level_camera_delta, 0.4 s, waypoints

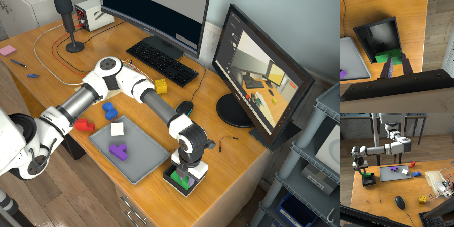R 71 831 482, 0 100 0, 76 1 -65, 24. Base. Camera 1661, 1 73 69, 100 -2 0

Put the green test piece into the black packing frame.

R500512500500500500488
